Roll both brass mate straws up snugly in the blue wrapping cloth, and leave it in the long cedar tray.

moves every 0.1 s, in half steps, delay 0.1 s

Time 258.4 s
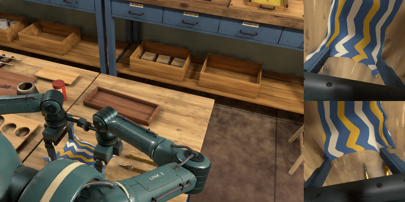C539 R472701407503600501533499594107e527641361 L428704432499600502464501407102e355650421

L487516501
L487516501501500503503
hold
L489516502
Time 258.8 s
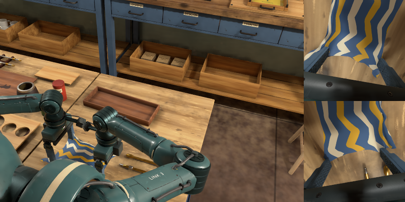C539 R472701407503600501533499594107e527641361 L427704432499600502464501407107e354650421

hold
L489516502
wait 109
R504518498 L489518502500500504500
R504520498 L489522502
R504522498 L489524502
L489526502
R504524498
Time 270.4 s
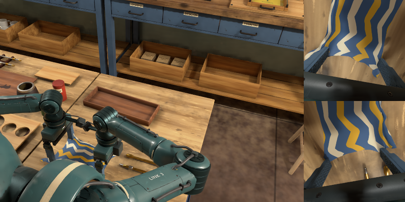C539 R472701407503600501533499595107e527641361 L427704432499600502464501407107e354650421

hold
R504526498
hold
R504524498
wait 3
L488526504500498504500
hold
L487526506500496504500
L487526509
R504526498 L486528510
L486526510500496504500
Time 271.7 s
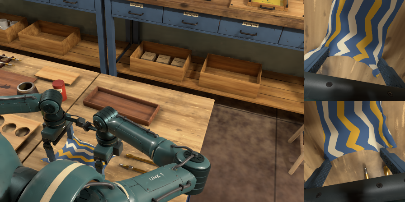C539 R472701407503600501533499594107e527641361 L427704432499600502465501406107e354651421

L485526512
L485526512500496504500
R504524498 L485526512500496504500
L485528512500496504500
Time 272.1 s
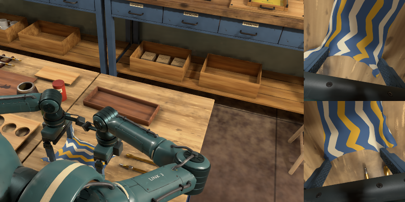C539 R472701407502600501533499594107e527642361 L426704433499600502467501406107e354650421

L485526512500496504500
R504526498 L484526511500496504500
L484526511500496504500
L485526512498496506500
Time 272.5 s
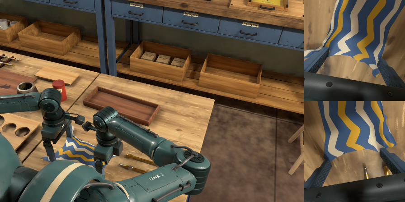C539 R472701407502600501533498595107e527642361 L426704434500600501469501405107e353650421

L485528512
L485528509500496504500
L484526511
hold
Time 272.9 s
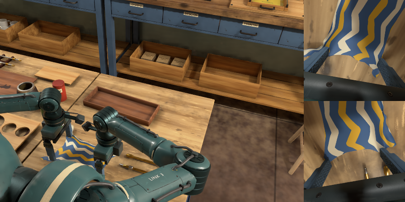C539 R472701407502600501533499594107e527642361 L425704434500600501470501405107e353650421

R504524498
L485528509
R504526498
hold
L486526508
hold
hold
L487528509
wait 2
R504522498 L486524508
R504520498 L486522508
R504516498 L487520509
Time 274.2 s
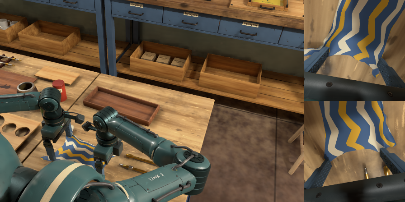C539 R472701407502600501533499595107e527642361 L425704435499600501470501405107e353650421

R503514499 L487516509
R503512499 L487514509
R504508498 L489510507
R505500496 L490502505
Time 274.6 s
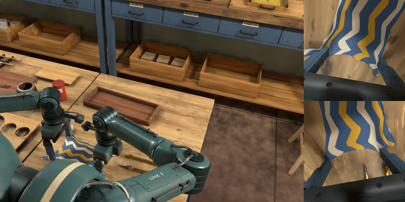C539 R471701407503600501533499594107e527642362 L425704435499600502470501405107e353650421

R505488496 L493490503
R503478499 L499480502499498502500
R500472500500502500500 L501476503
R498478496502506501500 L504482505499506502500
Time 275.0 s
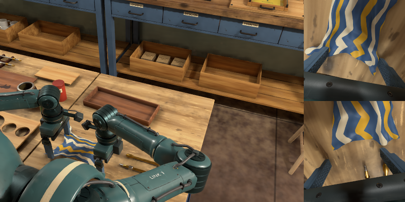C539 R472698407503600500533499594108e528640361 L424702436498600501471501404107e352649421

R495484492502514501500 L505486510499514502500
R493488489502518501500 L508488514498520499500
R490490486502522501500 L506488516498522499500
R490488486503524502500 L509486515498524499500
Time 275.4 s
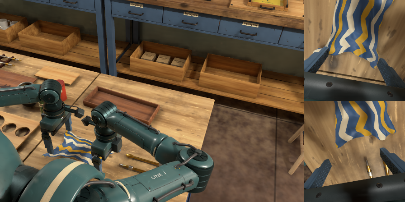C539 R471694405503600501541498591108e528639361 L425699438497600501463500407107e354647422

R490488486504524500497 L512486515498528499500
R486486489504526500507 L514486516498530499500
R482486491503528502500 L515488514498530499500
R481488493503530502500 L516488515498530499500
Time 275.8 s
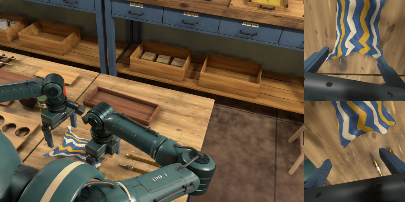C539 R467691403503600503556496582105e529640360 L427696441498600500446499416107e356644424

R481492493503532502500 L516490512498532499496
R477492495503534502500 L519490512498534499500
R476492497505534503497 L520492510498536499496
R476494497506534502500 L521492508498536499500
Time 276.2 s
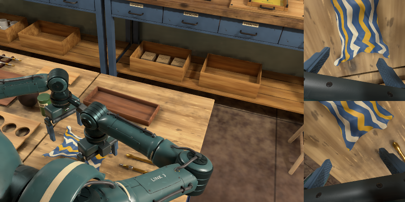C539 R462689402502600505574495567105e528642361 L432693444499600499428498431103e360642425

R475496498504534500500 L520492506498536499500
R473498502503534502500e482506517 L521496504498536499500
R473498505505534503500 L522500502498536499497
R475498506506534502500 L524500503498536499507
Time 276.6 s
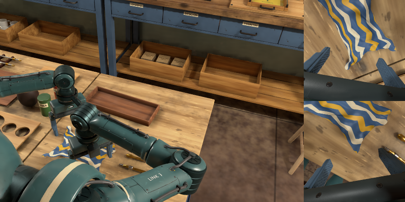C539 R455688402502600508588494546102e524644363 L437692446499600497412498453103e365640426

R472498506504536500497 L525498502498538499500
R473502509503536502507 L524500499498536499500
R476504508505534503500 L523502498498534499500
R477504509505532503500 L521504497498534499500
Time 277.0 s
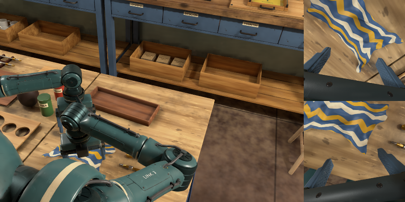C539 R449688405504599511597494522099e519646366 L442692446498600496402498478100e371639426

R476502511506530502500 L520506494498534499497
R478504512504530500500 L519506493498532499507
R481506512503530502497 L520506494498530499500
R484506511503528502507 L518506495498528499500
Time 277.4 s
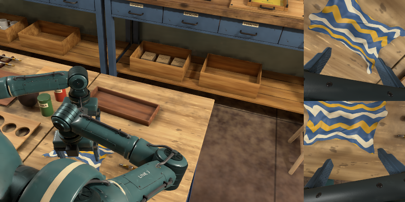C539 R444688408505599514600495499099e514649369 L447693445498600495400498503097e376638426

R485506509504526500500 L516506494498528499500
R485504509504524500500 L514504492498526499500e514492500
R487506509503522502500 L513506494500524500500
R492504509503520502500 L511506493500520500503
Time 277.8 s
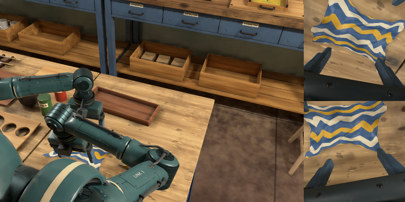C539 R440690411507599515598496479096e509652371 L451694443497600494403499523097e379637425

R493504507502516501500 L509504494498518499500
L505502496498510499495
R499502502500504500500
hold
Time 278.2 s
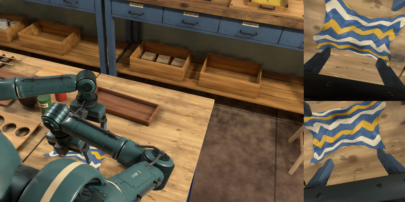C539 R439690413508598515595497468096e507653371 L453695442497600494406499534098e381637425

R500500500
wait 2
R497502505 L499502502
R494504510502498501500 L497504505501502498500
R491506514 L496506507503502499500
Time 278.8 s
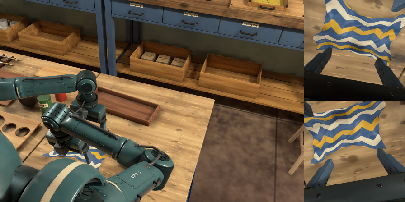C539 R439690414508598515594497467096e507653372 L453695442497600494406499534095e381637425

R493508515500498500500 L496508507503502499500
R492510516 L496510507
R490512515500498500500 L494512510504502498504
R490514515 L492512509
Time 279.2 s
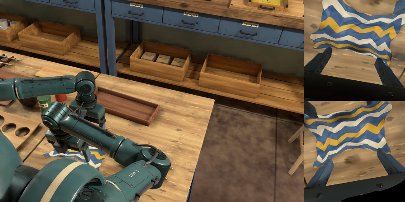C539 R437692417508598516595497469096e505653373 L453696443498600496407499536095e380638425

R494514513502498501500 L494512506502502497500
R495514511502496501500 L497514505502502497497
R496514510 L497516505
R496514507 L497516505503502499500
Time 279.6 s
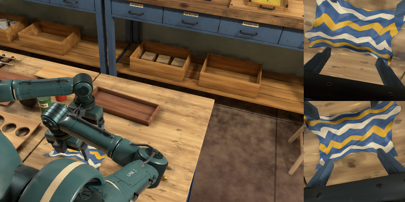C539 R436695420507598517596498470096e503654373 L451699445500600498407501537096e378639425

R497514505500498500500 L497516505504502498500
R497514505 L498514503
R498512503502498501500 L499512502503500499500
R499512502 L502512501503500499505
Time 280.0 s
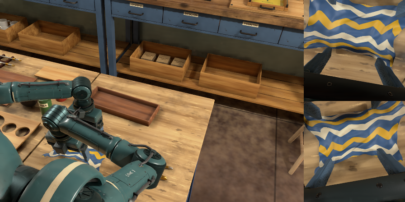C539 R435698421507598517596498472096e502655373 L451702446501600500408501538096e377640425

R502512501 L502510501
L502506501501502498497
hold
L500500500
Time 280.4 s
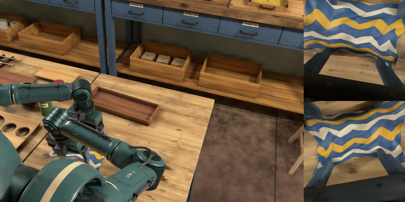C539 R435700421506598517596499472096e502656372 L451704446502600501408501539098e377641425

hold
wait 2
R500504500 L500504500
R502508501 L500508500
R501512503 L500512500
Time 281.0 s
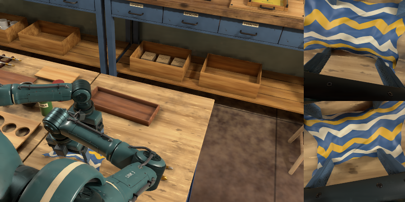C539 R435700421506598518596499472096e502656372 L451704446502600501408501539098e377641425

R501514503 L500516500
R501516503500498500500
R502514501
hold
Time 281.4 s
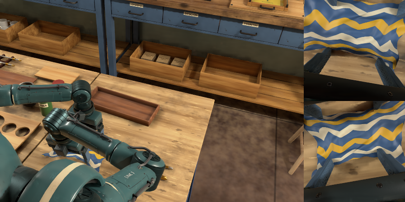C539 R435700421507598518596498473095e502656372 L451704446502600502408501539098e377642424

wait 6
R501514498 L500514500
L502514501500498500504
R500514496
R502514494497502501504 L501514503
R500514493 L500516504500500500497
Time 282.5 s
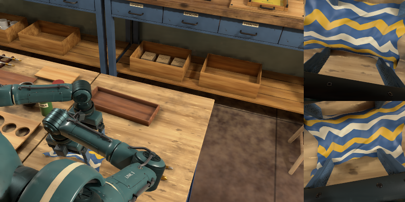C539 R435700421507598518596498473095e502656372 L452704446502600502408501538101e377642424

R500516493
R501516491498500499497 L500514504
R500516488497500501490 L500514504
R500518488497502501490 L501514506
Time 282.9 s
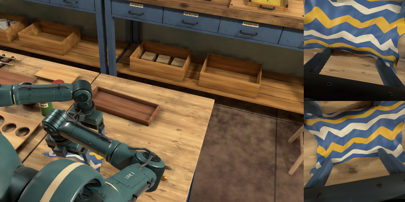C539 R435700420507598518596498472099e502656372 L452704446502600501408501538099e378642424

R500518488 L501514506500498500503
R500518488497500501514
R501518491497500501510 L500516504
R500516488497502501500 L501514506
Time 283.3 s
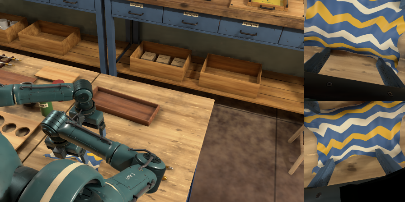C539 R435700419507598519596498471089e502657371 L452704447502600501407501538101e378641424

R500518488497502501513
R502518489 L501514506
R500518488 L501516506500498500503
R500518488497502501500 L503514507
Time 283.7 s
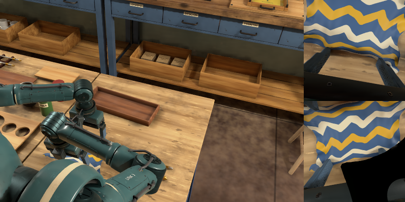C539 R434700418507598519595498470102e503657371 L452704447502600501407501537101e379641424

R500518488 L503514507500500500504
R500518488 L500516507
R500518488497502501503
R500518488 L500514507
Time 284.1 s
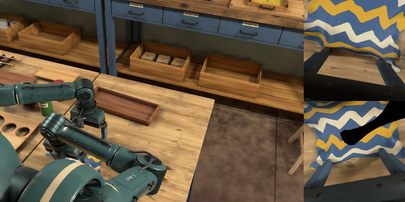C539 R434700416508598519595498469102e503658371 L453704448502600501407501537105e380641424

R500518488494500501504 L500514507500498500500
R500518488494500501500
R500518488 L500516504
R500518488 L501516506
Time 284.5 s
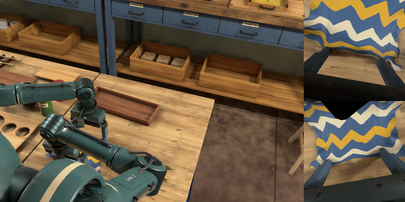C539 R434700415508598518595498469106e503658370 L453704448502600500407501536105e380641424

R500518488497502501500
L501514506
hold
hold
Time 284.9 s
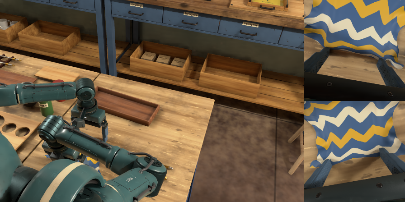C539 R434700414508598519595498468106e503658370 L454704449502600500407501536105e381641424

L500516504
R502516494
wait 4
R502518494 L500514504
R500516493
R499516490
R499516490 L498512506
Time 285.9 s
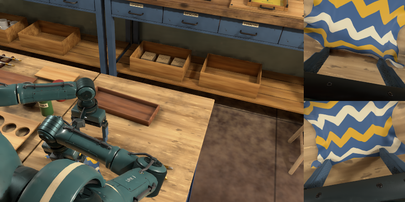C539 R434700414508598519595498468106e503658370 L454704449502600500407501536105e381641424

R499516490 L500512507
R499516490 L500514507
R498516489
R498516489 L500514507
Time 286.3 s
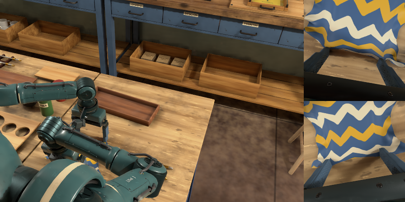C539 R434700413508598519595498468106e503659370 L454704449502600500407501536105e381641424

hold
R499514490 L500512507
hold
R500516493
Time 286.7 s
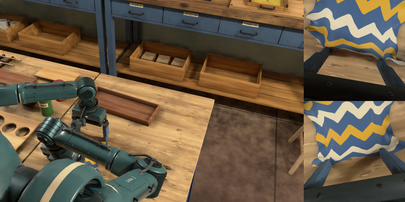C539 R433700412508598519595498468106e503659369 L454704450502600500407501536105e382641424

L498514503
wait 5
R500512493 L497510505
R502508494 L497508505
R500506496 L498504506
R501502498 L500500504
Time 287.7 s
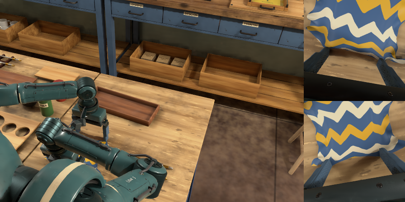C539 R433700412508598518595498468106e503659369 L454704450502600500407501536105e382641424

R501496498 L499494502
R500488500 L498488499
R502480501 L498480499
R503476499 L498476499
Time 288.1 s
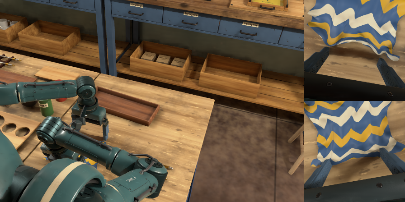C539 R434699411508598517595498468107e503659369 L454703450502600501407501536106e381640424

R506476499 L497474498
R506476499 L493476496
R507476500 L492476495
R509476501 L490478494
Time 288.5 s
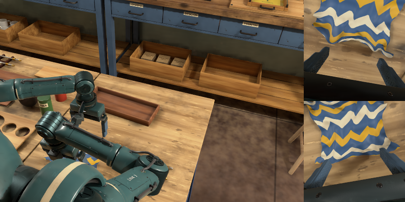C539 R435694411508598517595498468107e504657370 L453698450502600501407501536106e380638425

R509478501e510480506 L489478491
R509480501e514474509 L489482491
R508484498e514476509 L489486491
R508488498e513480506 L490490494
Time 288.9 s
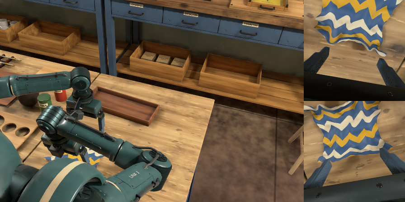C539 R436689411508598517595498468107e506653372 L451693448502600501407501536106e377637426

R504494500 L493494496
L498498499
R500502500
hold
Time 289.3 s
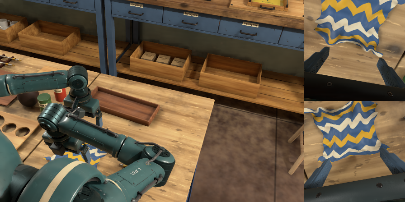C539 R437688411508598517595498468107e507651372 L449692447502600501407501536106e375636427

R503500499500498500503 L500500500500498500500
R511498498500494500500 L497498501500494500500
R519496496498488499495 L493498500500488500496
R528494494498484499500 L490498501500484500500
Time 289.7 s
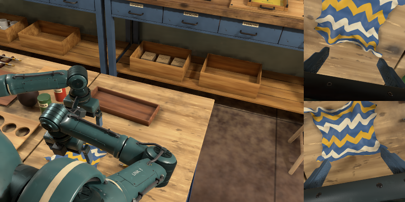C539 R439687411507598517596498471110e509651372 L449692447502600501406501533106e375636427

R532492494498482499490 L489498502500482500493
R535492494497480498500 L488496504502480501500
R536492495497478498495 L486496503502478501495
R541492495497478498500 L486496503500476500500
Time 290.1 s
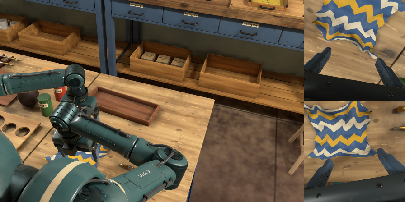C539 R446686409506598516599497484093e515648369 L446691448501600502402501520094e373637427

R544492495496476500495 L486496503500476500495
R548492495496474500500 L485496505500474500500
R550492496497474498494 L485496502500474500495
R552492500497472498500 L486496500500472500500
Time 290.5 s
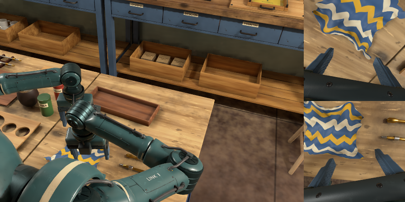C539 R455684407504599515600496502083e523645363 L443690449501600502400501502084e370637427

R552492500495472497495 L486496500500472500494
R556492502495470497500 L483496504500470500500
R556494502497470498494 L483496504500470500495
R554494504497470498500 L483496501500470500500
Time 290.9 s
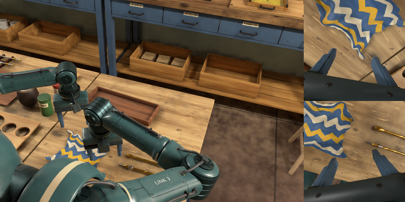C539 R467682406503599512597494524072e531640357 L439689450501600502402501481073e367638427

R552494504495470497494 L484496499500468500494
R552496504495470497500 L484498499500468500500
R552498507495468497494 L484498499500468500494
R551500509496468500500 L484496499500470500500
